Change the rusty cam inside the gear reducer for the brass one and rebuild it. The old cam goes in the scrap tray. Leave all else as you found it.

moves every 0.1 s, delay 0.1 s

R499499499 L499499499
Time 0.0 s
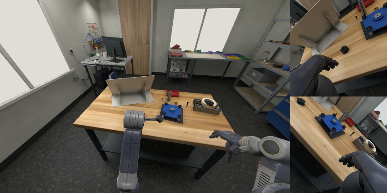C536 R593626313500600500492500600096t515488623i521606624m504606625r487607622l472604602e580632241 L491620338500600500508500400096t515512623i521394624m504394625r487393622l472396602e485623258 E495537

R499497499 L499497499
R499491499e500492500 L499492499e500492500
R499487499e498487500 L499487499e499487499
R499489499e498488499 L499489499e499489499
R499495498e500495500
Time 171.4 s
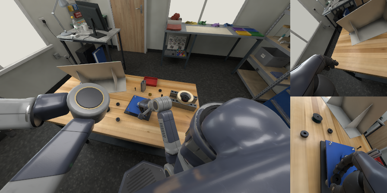C549 R498642337501600501430500571020t516527625i524562625m506562625r490541557l479541552e534633257 L386579292500600500550500414096t515512623i521394624m504394625r487393622l472396602e463554290 E470550

R501501499498443500500t499519494m500493497r500501499l500501499e563491566
R501501498498443500500
R502501498498443500500
R501501499499443500500r499501499
R501500499499443500500e522460565
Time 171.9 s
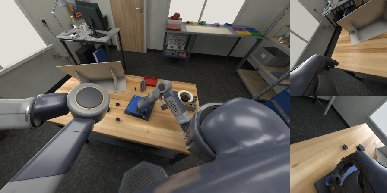C549 R498642336501600501404501471020t516527624i524562625m506562625r490542556l478542551e561627290 L386578292500600500550500414096t515512623i521394624m504394625r487393622l472396602e463554289 E470550

R501500499498450500500e521453561
R502500499498472500500e512468536
Rt497519495r500501500
R501500499
hold
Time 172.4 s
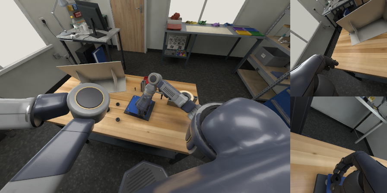C549 R498641336500600500436500424020t516527624i524562625m506562625r490543556l478542551e569611313 L386578292500600500550500414096t515512623i521394624m504394625r487393622l472396602e463554289 E470550

Rt498512497i499494499m500495499
R501501499500502499500t500503500i500499500m500499500
R501501499500506499500t501499500i500501500m500501500
R501501499500514499500t501498499i500502499m500502499
R501501499500525499500t500497499i500503499m500503499
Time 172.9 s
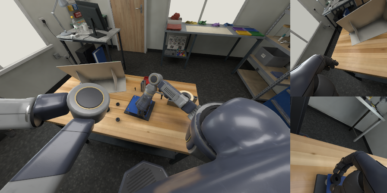C549 R498641336500600500431500428024t516526625i524564626m506564626r490543556l478542551e569611312 L386578292500600500550500414096t515512623i521394624m504394625r487393622l472396602e463554289 E470550

R501501499500539499500t500495500i500506500m500506500r500499501l500500501
R501500499500549500500t500496500i500506500r500498503l500498504e503526452
R500500499500552500500t499499500i500504500r500497504l500499503
R499500498500552500500t499501500r500499506l501498505
R499500498501552500500l501500503
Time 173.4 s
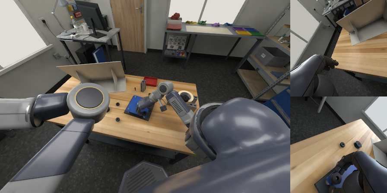C549 R498642337501600500400501501034t515521624i524571625m506570626r490540560l478540554e570623291 L386578292500600500550500414096t515512623i521394624m504394625r487393622l472396602e462554289 E470550

R500499499501549499500t500501500r500499503l500500503
R500498500500540499500r500500502l500500502e458513459
R500499499500531499500r500500502e491502481
R500500499500527499500r500500502e521496498
R501501498500529500500l501500501
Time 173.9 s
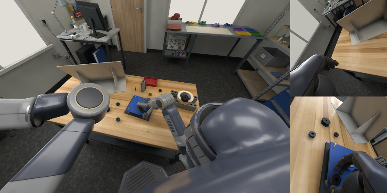C549 R499642337501600500429501571033t515522624i524571625m506570626r490540565l478540558e553632267 L386579292500600500550500414096t515512623i521394624m504394625r487393622l472396602e463554289 E470550

R501501498500538500500r500500501e510498506
R500500499500543500500e497501511
R500499499501536500500l500499501e485504509
R500500499501528500500e474506498
R500500499500524500500e462507486
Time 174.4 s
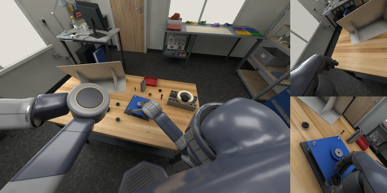C549 R499642337500600500488500599033t515522624i524571625m506570626r490540566l479539559e557631270 L386578292500600500550500414096t515512623i521394624m504394625r487393622l472396602e463554289 E470550

R500499499500523500500
R501501498500527499500
R502502497499532499500
R501500498500535499500
R500499499501540499500
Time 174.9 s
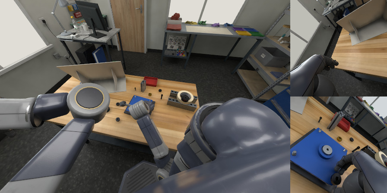C549 R499642337500600499540501592033t515522624i524571625m506570626r490540566l479539560e526631255 L386578292500600500550500414096t515512623i521394624m504394625r487393622l472396602e463554289 E470550

R501499500501546500500
R501499500501536500500
R501499500501516499500
hold
hold
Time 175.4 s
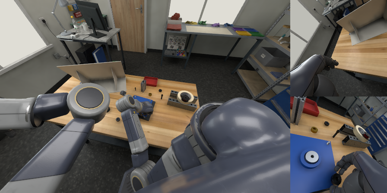C549 R499642337501600500583499556033t515522624i524571625m506570626r490540566l479539560e501621252 L386579292500600500550500414096t515512623i521394624m504394625r487393622l472396602e463554289 E470550

Rt500501500m500498499
R500499500t500505500i500496500m500494499
hold
Rt500505500i500496500m500496500
R501500499t500499500i500496500m500496500
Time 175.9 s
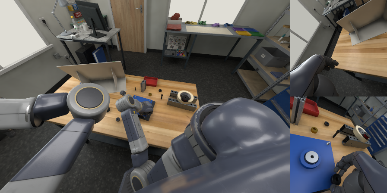C549 R499642337501600500582499557026t515525624i524567625m506565625r490540566l479539560e501621252 L386578292500600500550500414096t515512623i521394624m504394625r487393622l472396602e463554289 E470550

Ri500496500m500499500
Ri500496500m500501500
Ri500496500
Ri500495500
Rt500505499i499499499m500498499
Rt501510498i499497499m500496499r500500498l501501498
Rt501509498i499498499r500500497
Ri499496499m500497499l501500497
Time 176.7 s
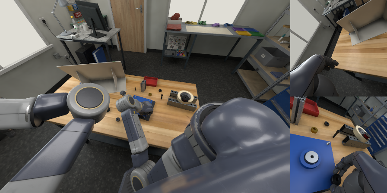C549 R499642337501600500582499557023t515526624i524563625m506564625r490540566l479539559e501621252 L386578292500600500550500414096t515512623i521394624m504394625r487393622l472396602e463554289 E470550

R500500499500487500500t501509498i499495498m500496498r500500497l500500497e501498490
R500500499499467500500t501511498i499494498m499495498r500500497e513501478
R501500499499453501500r500500497l500500498
R501501499500446501500t500511497r500500497l501501498
R501501499500443500500t499512497i499493498m500494498l501501498
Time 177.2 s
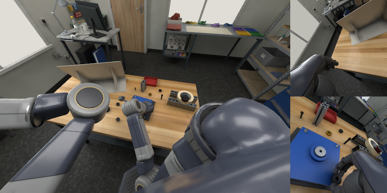C549 R499642337500600499552500586021t516527624i524563625m506564624r490540561l479540555e508623246 L386579292500600500550500414096t515512623i521394624m504394625r487393622l472396602e463554289 E470550

R500500500500443500500t499514497i498492498m500493498r500501497l500501498e547516512
R500499500500443500500t499514496i498491497l500500498
R500499500500444500500l500501498e527509525
R500500500500445500500t499515496r500501499
R501500499500444501500
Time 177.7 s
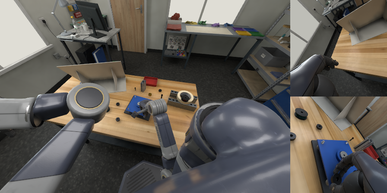C549 R498642337501600500450501587020t516527624i523562625m506563625r490541557l479541552e532632254 L386578292500600500550500414096t515512623i521394624m504394625r487393622l472396602e463554289 E470550

R501500499499442501500t499516495i499494498r499501499l500501499
R501500499499442500500
R501500499499443500500e550479566
R502500499499443500500r500502499
R501500499499443501500e523469563
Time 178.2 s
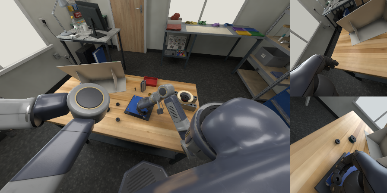C549 R498642336501600501400501497020t515527624i523562625m506562625r490542556l478542551e559629285 L386579292500600500550500414096t515512623i521394624m504394625r487393622l472396602e462554289 E470550

R500500499499442501500e521456567
R501498499499456500500e518454556
R501496500499480500500t498515496e511470531
R501496499499495500500e505487512
R501497499
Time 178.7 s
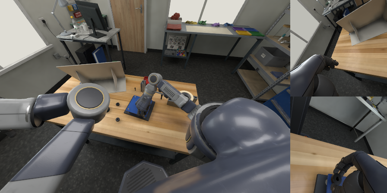C549 R498641336500600500435500424020t515527624i524562625m506563625r490543555l478542550e569610313 L386579292500600500550500414096t515512623i521394624m504394625r487393622l472396602e463554289 E470550

hold
Rt500512497i499494499
Rt501513497
R500496499t501514496i499493498m500491496
R500491499e503493506
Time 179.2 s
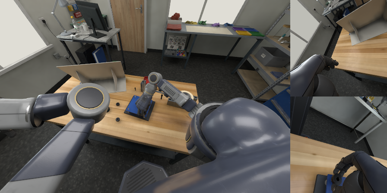C549 R498641336500600500435500424021t513528624i524562625m506564625r490543555l478542550e570609314 L386578292500600500550500414096t515512623i521394624m504394625r487393622l472396602e463554289 E470550

R505487499501510500500e514491499
R513485497501528500500t500509498i499496499m500494497e525502478
R524488495500540500500e527516456
R534495493500544500500t501511498e522524440
R537505493500543500500t501513497i499495498m500493497e512527431
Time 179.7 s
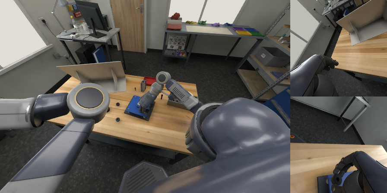C549 R504635336500600500412501452021t513527624i524562625m506563624r490543555l478542550e579610305 L386579291500600500550500414096t515512623i521394624m504394625r487393622l472396602e463554289 E470550

R535515494500541500500t502515496i499494498e494530427
R529518496500536500500t502515496m500492497e462538431
R517514498501526500500e429540451
R507511499500518499500e413532472
R504512498499515498500e419518483
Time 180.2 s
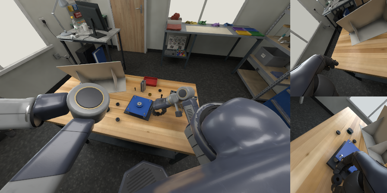C549 R520641334499600501402499520020t513527624i524562625m506563624r490543555l478542550e565629269 L386578292500600500550500414096t515512623i521394624m504394625r487393622l472396602e462554289 E470550

R504513497499514499500
R504512497500514499500
R504512498500519499500e443494485
R502516498500529500500e439486475
R501519497500532499500e448481468
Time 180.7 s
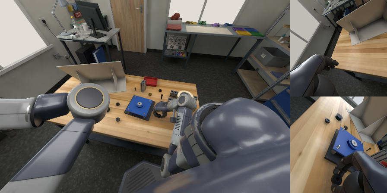C549 R523648334500600500414499550020t513527624i524562625m506563624r490543555l478542550e527632260 L386578292500600500550500414096t515512623i521394624m504394625r487393622l472396602e463554289 E470550

R501516497499520499500e474487476
R501510498e495496489
R501505499t502512497i499496499m500493497e501500496
Rt502510498i499497499m500494498e501501498
R500500500500500499500t502511497i499496499
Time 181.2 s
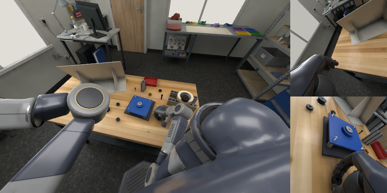C549 R523655333500600500433500574020t514527624i524562625m506563624r490543555l478542550e513627251 L386579292500600500550500414096t515512623i521394624m504394625r487393622l472396602e463554289 E470550

Rt502513496i499495498m500493497
hold
Rt501513497i499495499
R500500499 Lr500504501
Li501500500m501500500r500524499l501512505
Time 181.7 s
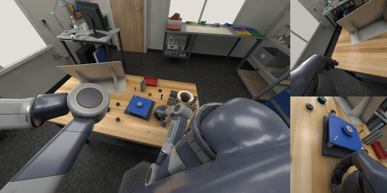C549 R524655333501600500433501574021t514527624i524562625m506563624r490543555l478542550e514627251 L386579292500600500550500414096t515512623i521394624m504394625r487393622l472396602e463554289 E470550

Li502500500m502500500r501558481l505543504
Li502500500r502559455l507562480
Lr503537451l505549456
Ll503521459
Ll501502479
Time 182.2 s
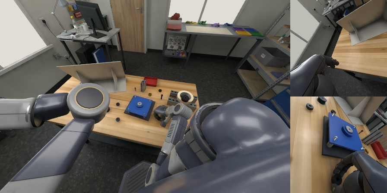C549 R523655333501600500433501574021t514527624i524562625m506563624r490543555l478542550e514627251 L386579292500600500550500414096t515512623i523394624m506394625r490460575l479462574e463554289 E470550

Lr500500497l500499492
Rt500508498i500497499m500496498 L503501500500501500500t500495501i500509501m500506500r500499495l500499495
Rt500502500i500499500m500499500 L510504505500504500500t500488501i500515501m500512500r500499496
Rt500499500i500501500m500501500e505502498 L518508510500507500500t500488501m500512500
R501499499t500498500i500503500m500502500 L526512514500507500500t500494500i501504500m500505500
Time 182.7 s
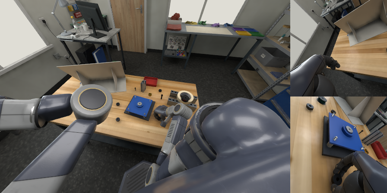C549 R524655333501600500433501574022t514526624i524562625m506564624r490543555l478542550e514627251 L389580294500600500547500412084t515504624i523407626m506403625r490460567l479461560e465555289 E470550

R502496499t500497500i500504500m500503500e507502499 L532516518500507500500t500495500i501501500m500505500e533513490
R501486499t500495500i500507500m500506500r500499501l500499501e511504502 L539519523501507500500t500493501i500504500r500500499e540516485
R501474499t501487500i500516500m500514501r500498504l500498504 L544522526501507500500t500498500i500501500m500501500e544521479
R501464501501497501500t501490500m500513501r500497505l501497504 L547524527500507500500m500501500e542524475
R503460505501495501500t501493500m500509501r500499506l500499504 L546523527500507500500t500501500e538522473
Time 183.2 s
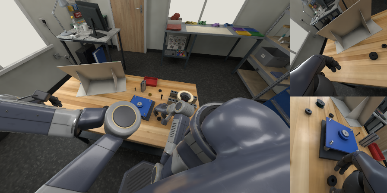C549 R524647333501600500433500574044t514516624i524575625m506575625r490542558l478541553e519629252 L409591306500600500534500406071t515496625i524411625m506408625r490460566l479461559e483563282 E470550

R506461510500495500500r500499503l500500502 L542521524500506500500e531519474
R509462514499495500500r500500502l500500502 L538518522501506500500e525516476
R514466522499495500500r500500502e583491551 L538519522501506500500e522515476
R520471534500494500500r500500502l501500502 L541521524500506500500e520515475
R525478544500494501500m500501500r500500502 L545523526500507500500e517516475
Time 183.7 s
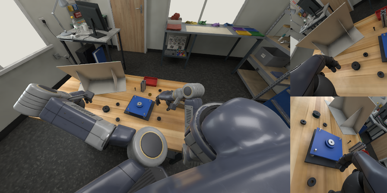C549 R529627343501600500425501566053t515512624i524581625m506580626r490540563l478540557e555632273 L431602320500600500523500403072t515496625i524410625m506409625r490460566l479461559e500573268 E470550

R527486549500494501500r500500502l500500502 L547524527501507500500e514515476
R527493548501494500500r500500502 L547524528501507500500e511513479
R524496542501495500500 L547524528501507500500e508511483
R520497535501495500500l501500501 L547524527500507500500e505510487
R516498527501494500500 L547524527500507500500e502509491
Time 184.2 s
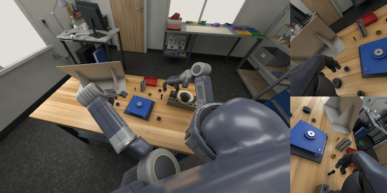C549 R542621367500600499418501558054t515512624i524581625m506581626r490540566l478540559e576617295 L457616336500600500510500400072t515496625i524410625m506409625r490460566l479461559e507581255 E470550

R511499518501495500500 L547524528501507499500e500507495
R505499507 L546524527501507499500e498507499
L543523525501507500500e496506502
L537521521501507500500e494505506
L528521516501507500500e493506507
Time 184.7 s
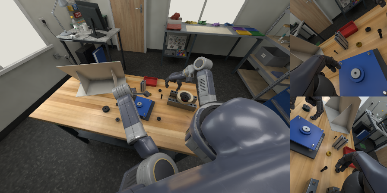C549 R546621374500600500415500553054t515512624i524581625m506581626r490540566l479540559e579612301 L483629351500600499496499400072t515496625i524410625m506409625r490460566l479461559e507585253 E470550

L516521510501507500500e493507506
L507516505501505500500
L502507501
L500501499
hold
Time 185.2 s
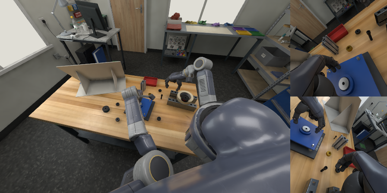C549 R546621374500600500415500553054t515512624i524581625m506581626r490540566l479540559e579612301 L490637355500600500488500401072t515496625i524410625m506409625r490460566l479461559e504588255 E470550

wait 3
R499499499 L499498499
L499498499
hold
hold
L500503499t500499500i500503500m500503500
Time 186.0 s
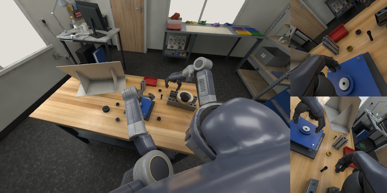C549 R546621374500600500415500553054t515512624i524581625m506581626r490540566l479540559e579612301 L489637355500600500488500401072t515496625i524410625m506409625r490460566l479461559e504588255 E470550

R499499498 L500506498t500497500i500505500m500505500
L499508498
L500509498t500497500i500505500m501505500
L500509499t500497500i500505500m501505500
L500507499i500505500m500505500
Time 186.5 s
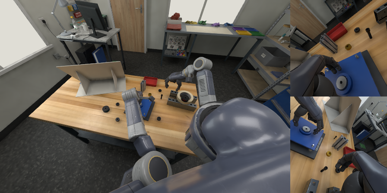C549 R546621374500600500415500553054t515512624i524581625m506581626r490540566l479540559e579612301 L489641355500600500488500401063t515493625i524416625m506415625r490460566l479461559e503589255 E470550

Lt500497500i500505500m500505500
Lt500497500i500505500m500505500
Lt500497500i500505500m500505500
Lt500497500i500505500m500505500
Lt500496500i500501500m500500499
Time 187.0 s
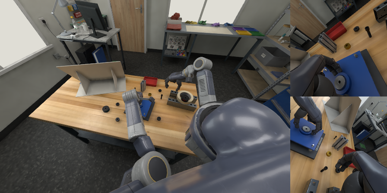C549 R546621374500600500415500553054t515512624i524581625m506581626r490540566l479540559e579612301 L489643355500600500488500401051t515489625i524423626m506423626r490460566l479461559e503590255 E470550

Lt500496500i500499500m500499500
Lt500495500
Lt500495499i499505499m500504499
Lt501486498i499510499m500509498r500499498l500500498
Lt501477495i499514497m499513496r500500497l501500497
Lt502475495i499514498r500500497
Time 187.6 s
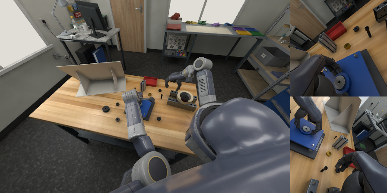C549 R546621374500600500415500553054t515512624i524581625m506581626r490540566l479540559e579612301 L489643355500600500488500401046t515485624i524425625m507424625r490459564l479461558e503590255 E470550

Lt502473494i499515497m500513497r500500497l501499497
Lm500513497r500500497
Lr500500497l500500498
Lr500500497l500500498
hold
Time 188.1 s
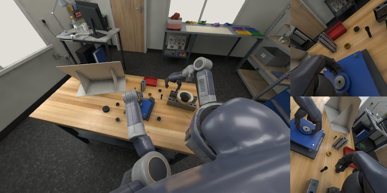C549 R546621374500600500415500553054t515512624i524581625m506581626r490540566l479540559e579612301 L489643355500600500488500401045t515484624i525425625m506424625r490460560l479460554e503590255 E470550

Lr500499497l500499498
hold
L499496498
L499493498r499499499l500499499
L500488499
L500484498
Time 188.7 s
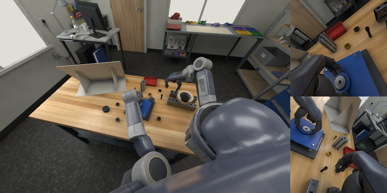C550 R546621374500600500415500553054t515512624i524581625m506581626r490540566l479540559e579612301 L489642355500600500488500401045t515484624i525425625m506424625r490459557l478459552e503590254 E470550

L500481498r500498499
L500482499e503489504
R500499499 L500487499
hold
L499497498
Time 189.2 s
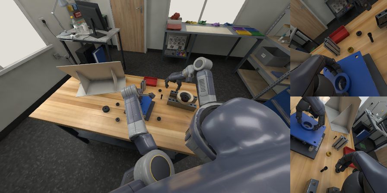C549 R546621374500600500415500553054t515512624i524581625m506581626r490540566l479540559e579612301 L489634355500600500488500401045t515484624i525425625m506424625r490457556l478458551e505586255 E470550

L499497499
R498499498 L498497499
R491500496500504500500 L491498498
R483502493500508500500 L482498498500499500500
R474504490501509500500 L471499498500498500500
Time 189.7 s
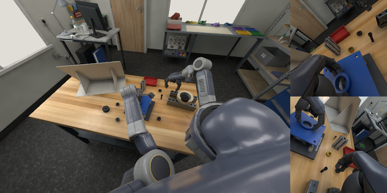C549 R545621374500600500417500555054t515512624i524581625m506581626r490540566l479540559e578613300 L488634355500600500488500401045t515484624i525425625m506424625r490457556l478458551e504586255 E470550

R467505487501509500500 L462499498500497499500
R459507485500509500500 L453499497500497499500e489500514
R452508483500509500500 L447498497500498500500e485499518
R447509481500509500500 L444498497500498500500e481499521
R446510480500509500500 L441498497500497500500e477500522
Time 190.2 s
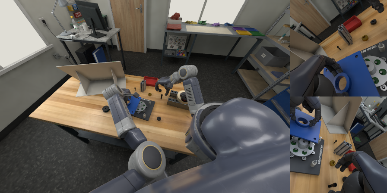C549 R525625367500600500428500569054t515512624i524581625m506581626r490540566l479540559e569621296 L466634354500600500492500400045t515484624i525425625m506424625r490457556l478458551e499587262 E470550

R446510480500509500500 L440498497e474500523
R448509481501510500500 L440499497500498500500e471499524
R455510483501510500500 L440499497500497500500e468497524
R463511486500509500500 L440498497e465497522
R474514490500508500500 L440499497501498500500e461497521
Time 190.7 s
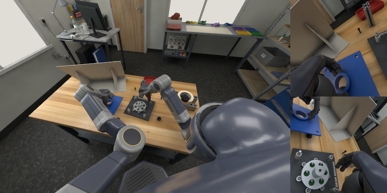C549 R497631358501600500441500581054t515512624i524581625m506581626r490540566l479540559e558626295 L434635354501600500497500400045t515484624i525425625m506424625r490457556l478458551e485587275 E470550

R485516494500508501500 L441501497501497500500e459497519
R494510496 L442506496e457498516
R498503497501501500500 L446511496500498501500e456501512
L459520497500497501500e464505506
L473527498e474509500
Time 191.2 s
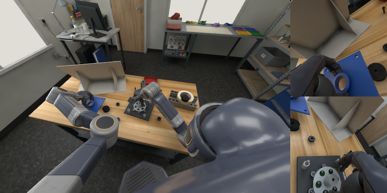C549 R490637355500600500450500587054t515512624i524581625m506581626r490540566l479540559e554628292 L402638352501600500501500400045t515484624i525425625m506424625r490457556l478458551e462586284 E470550

R501499499 L488527498501499500500e484510498
L497521499501499500500
L502515499
L501509499
L501504499
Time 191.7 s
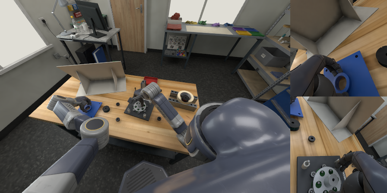C549 R490637355500600500450500587054t515512624i524581625m506581626r490540566l479540559e554628291 L394651352500600500503500400045t515484624i525425625m506424625r490457556l478458551e455591283 E470550

hold
hold
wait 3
L501499498
Lt503474494i497515497m500514496
hold
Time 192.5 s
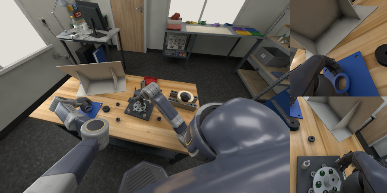C549 R490637355500600500450500587054t515512624i524581625m506581626r490540566l479540559e554628292 L395653352500600500503500400045t515484624i525425625m506424625r490457556l478458551e455591283 E470550

hold
R500503499t500505500i500496500m500495500
R500507500i500495500
R500510500t500505500i500495500m500495500
R500512499t500504500i500495500m500495500
R500512498t500504500i500495500m500495500
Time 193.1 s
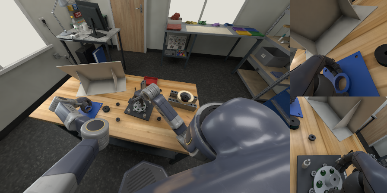C549 R490640355500600500450500586045t515517624i524576625m506576626r490540566l479540559e554629289 L395653352500600500503500400045t516484624i524425625m506424625r490457556l478458551e455591283 E470550

R500509499t500504500i500495500m501494500
R500505499t500504500i500495500m501494500
Rt500504500i500495500m500494500
Rt500504500i500495500m500494500
Rt500504500i500495500m500499499
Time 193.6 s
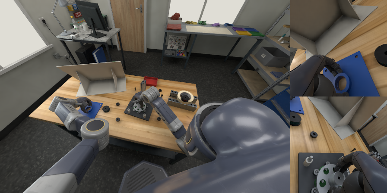C549 R490644355500600500450500587031t515522624i524568625m507568626r490540566l479540559e553630286 L395653352500600500503500400045t516485624i524425625m506424625r490457556l478458551e455591283 E470550

Rt500499500i500495500m500500499
Rt500503500i499498500m500496499
Rt500512497i499495498m499492498r500500498l500500498
Rt501514497m499492498r500500497
R500498498t501516496i499493498m500491497l500500497
R500493499r500500497
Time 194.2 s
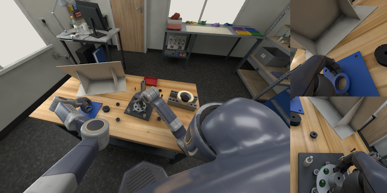C549 R490644355500600500450500587025t515525624i524565625m506566625r490540564l479540558e553630286 L395653352500600500503500400045t516485624i524425625m506424625r490457556l478458551e455591283 E470550

R500487499i499492498r500500497l501501498
R500481498t501517495m499490496r500500497l501501498
R498478500r500500497l500501498
R488478510t501519494i498491497m499489496l500500498e504484540
R475480522499499500500t501520494r500501497l500500498
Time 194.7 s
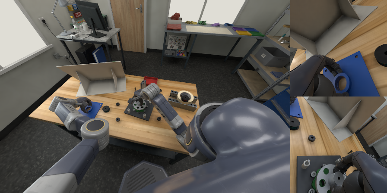C549 R489637356500600501450500587024t515526624i524565625m506565625r490540560l479541554e554628292 L395653352500600500503500400045t516485624i524425625m506424625r490457556l478458551e455591282 E470550

R464487533499498500500t502521494i498490497l500501498
R457496539500498500500m500489496l500501498
R455504540501498501500r500501498 Lt501473494i498514497m500512496
R456511538501498501500
R464521531501498501500e477483518
